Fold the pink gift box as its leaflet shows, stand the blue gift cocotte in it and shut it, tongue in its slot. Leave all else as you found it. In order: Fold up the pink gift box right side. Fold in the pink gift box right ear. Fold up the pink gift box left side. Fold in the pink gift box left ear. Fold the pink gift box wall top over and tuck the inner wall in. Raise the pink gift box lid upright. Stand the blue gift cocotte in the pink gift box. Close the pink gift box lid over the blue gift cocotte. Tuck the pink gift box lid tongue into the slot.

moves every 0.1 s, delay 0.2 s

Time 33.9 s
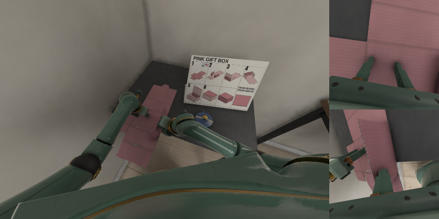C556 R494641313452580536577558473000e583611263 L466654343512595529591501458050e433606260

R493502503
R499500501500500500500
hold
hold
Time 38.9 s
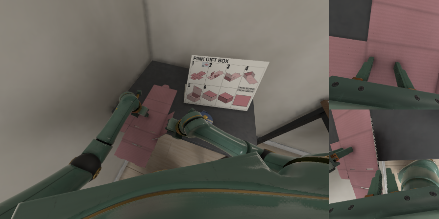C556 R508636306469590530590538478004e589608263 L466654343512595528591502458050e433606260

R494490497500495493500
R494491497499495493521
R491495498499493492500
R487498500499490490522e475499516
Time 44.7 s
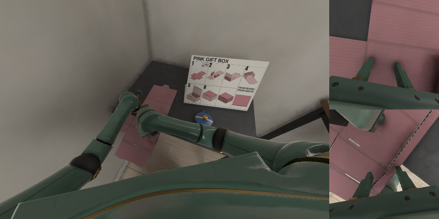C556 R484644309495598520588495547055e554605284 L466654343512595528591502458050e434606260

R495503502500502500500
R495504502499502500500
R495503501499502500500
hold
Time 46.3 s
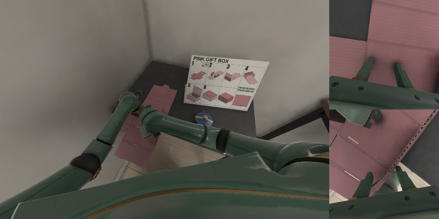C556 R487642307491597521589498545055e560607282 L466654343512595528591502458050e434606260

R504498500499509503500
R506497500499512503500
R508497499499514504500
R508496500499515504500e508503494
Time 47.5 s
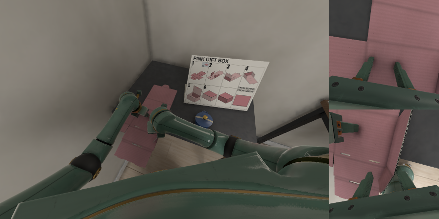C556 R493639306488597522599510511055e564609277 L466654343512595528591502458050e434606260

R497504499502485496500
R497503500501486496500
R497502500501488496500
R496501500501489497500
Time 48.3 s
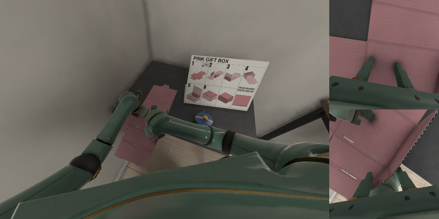C556 R491642306491597522589498545055e563607281 L466654343512595528591502458050e434606260

R494502502500496498500
R494502502500496498500
R495502502
R495501502499500500500
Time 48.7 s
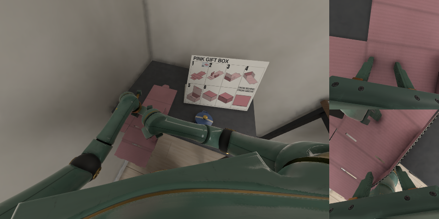C556 R488642307493597522586495551055e561606283 L466654343512595528591502458050e434606260

R495501502499502500500
R495502502
R495502502500501500500
R495502502499502500500
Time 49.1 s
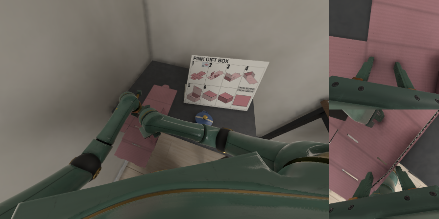C556 R486643307494598521586494551055e558606283 L466654343512595528591502458050e434606260

R495502502499503500500
R495502502500503500500
R495502502500502500500
R495502502499502500500
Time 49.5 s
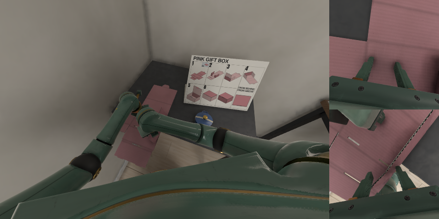C556 R484644308495598520588494548055e555606284 L466654343512595528591502458050e434606260

R495503503500503501500
R494503503500503502500
R494503503500503502500
R494504503500504503500
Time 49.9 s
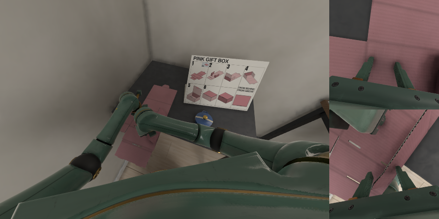C556 R482645309496598521590495544055e553605284 L466654343512595528591502458050e434606260

R494504503501504505500
R494504502502503506500
R495504502502503507500
R495505502501504508500
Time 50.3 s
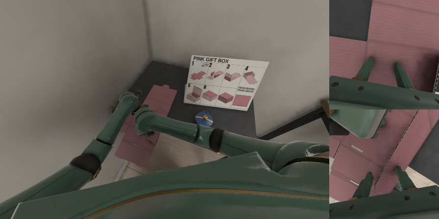C556 R480646310491597523593500538056e553606283 L466654343511595529591502458050e433606260

R495506502501505508500
R494507503501505508500
R494507502500505509500
R500500501500500500500
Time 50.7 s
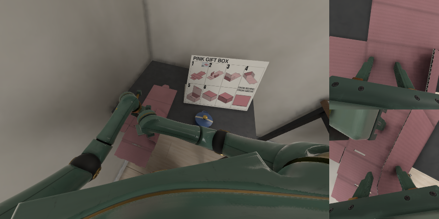C556 R478647311484595526595507532056e555607282 L466654344511595529591502458050e433606260

hold
R499501500
hold
hold
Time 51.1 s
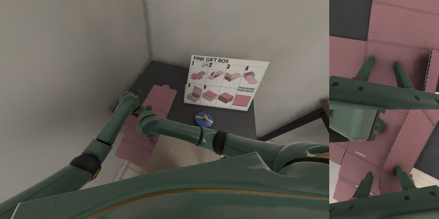C556 R478647311484595527595508530055e556607281 L466654343512595529591501458050e434606260

hold
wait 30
R501497500498502501500
R503494500497505503500
R504492499497507504500
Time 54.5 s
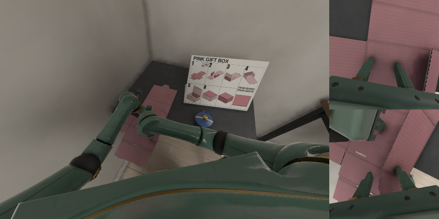C556 R478647311483595527595508530055e556607281 L466654343511595528591502458050e433606260

R505492499498507503500
R507492499498507502500
R509493499498507501500
R510493498498508501500
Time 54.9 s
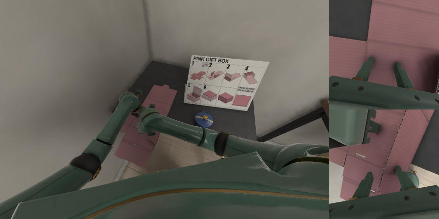C556 R480644311481595525597514520055e557608279 L466654343512595528591502458050e434606260

R511493498498507501500
R511494497499505500500
R511496497499504500500
R512497497499504499500
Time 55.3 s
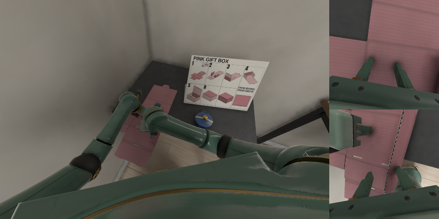C556 R484641310482595524598516510055e559609277 L466654343512595528591502458050e434606260

R513497497499503499500
R512497496499502500500e509500498
R511498496499502500500
R511499497499502499500
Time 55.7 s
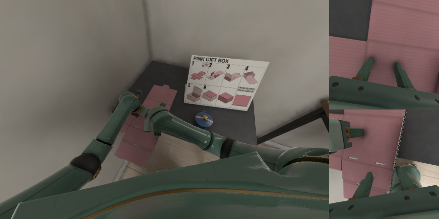C556 R489639308484596524599515504055e562610275 L466654343512595528591501458050e434606260

R511499497
R511499497500501499500
R510500497500502499500
R506500499
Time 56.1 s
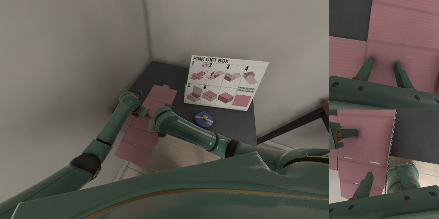C556 R494638306485596523599515502055e566611273 L466654343512595528591501458050e434606260

hold
hold
hold
R497502494499503501495
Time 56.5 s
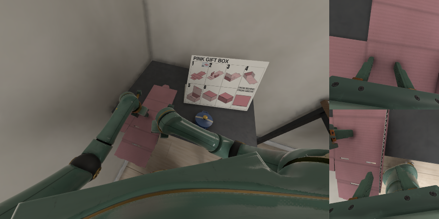C556 R497638306486596523599514500055e568611272 L466654343512595528591502458050e434606260

R494503488499506503490
R492504486499507503500
R492505487499508502495
R493506487499508502500
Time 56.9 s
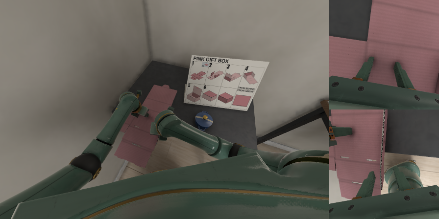C556 R495639302485596523598517494045e567612270 L466654343512595528591502458050e434606260

R493506486499508503492
R493506484499507503500
R493506482499506503493
R493507482498506503500
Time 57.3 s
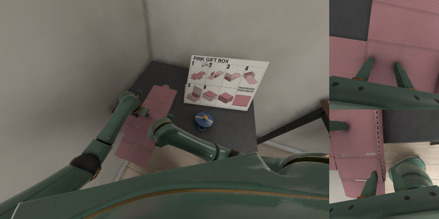C556 R492642296484596524596520482032e564614264 L466654343512595528591502458050e434606260

R493507483498506503487e500502491
R499508488498505503500
R506508494499505503488
R508507495499504503500
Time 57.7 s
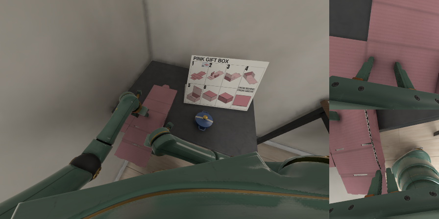C556 R489645288482596523593524473012e564615259 L466654343512595528591501458050e434606260

R508506496498503502500
R508505502499502501500
R508505507
R507504509
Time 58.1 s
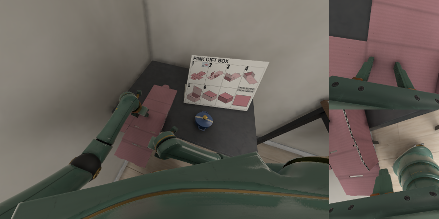C556 R493648287480595522591527467000e569615257 L466654343512595528591502458050e434606260

R506503510
R502502512
R499501515
R497500515
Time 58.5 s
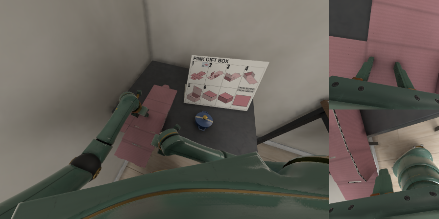C556 R495649290480595522590527467000e572614259 L466654343512595528591502458050e434606260

R497500513
R499500509
hold
hold
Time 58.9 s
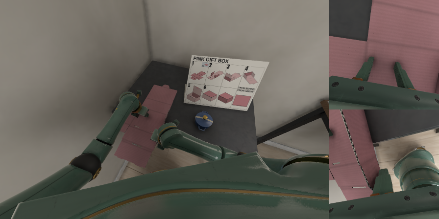C556 R494650296480595522590527467000e571614262 L466654343512595528591501458050e434606260

hold
R498500500
R496500500e498500504
R495499501
R495499501
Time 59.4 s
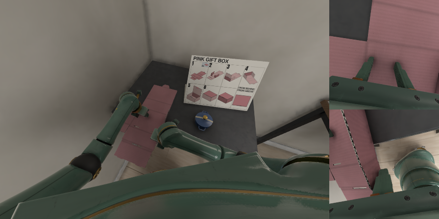C556 R494650297480595522590527467000e571614263 L466654343512595528591502458050e434606260

R494500501
R495501501500500500518
R496502501
R496502501500500500515
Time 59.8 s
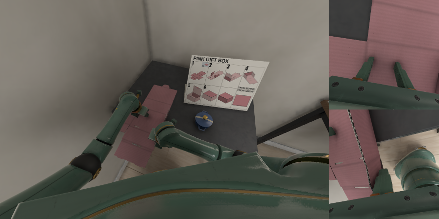C556 R492649297480595522590527467000e569614264 L466654343512595528591502458050e434606260

R496501503
R495500504500500499500
R496500504499500499507
R497500505499500498500
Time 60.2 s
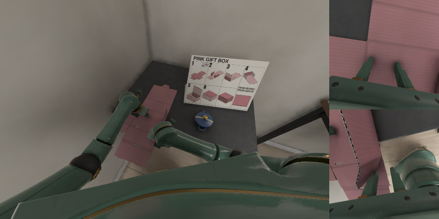C556 R490650298481596522591526467030e567614264 L466654343511595528591502458050e434606260

R498500506499500498506
R499501506499500498500
R499501507500500498505
R500501507500500498500
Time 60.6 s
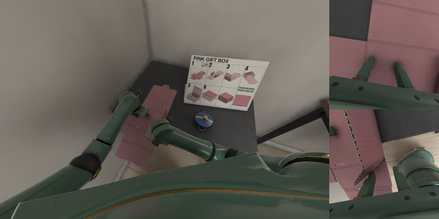C556 R489650300483596520591523466042e564614266 L466654343512595528591502458050e434606260

R500500508499500498505
R500500509499501497500
R500501500500500500500
R500502498501500501500
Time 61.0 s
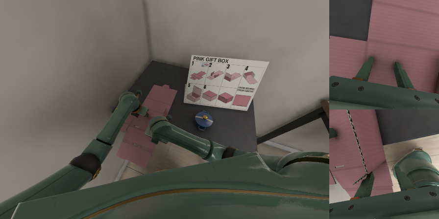C556 R489650302486597519592520467051e562613267 L466654344511595529591502458050e433606260

hold
hold
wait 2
R500500501500501499493
R500499502500502499500
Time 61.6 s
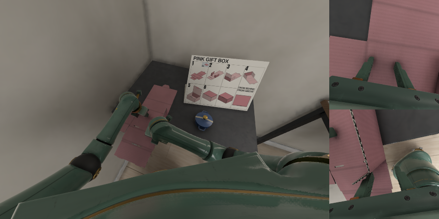C556 R489650301486597520592520467051e562613267 L466654344511595529591502458050e433606260

R500497503501502499500
R501496504500501498500
R501497505
R501498506499500498500
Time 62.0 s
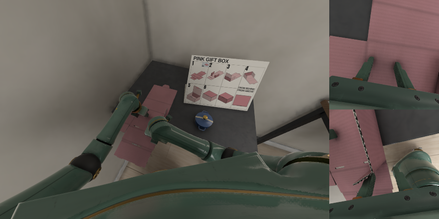C556 R489650301487597520592519465044e561614266 L466654343511595529591502458050e434606260

R502499505499500498500
R502499505499500498500
R502500505498500498500
R503500506498500498497
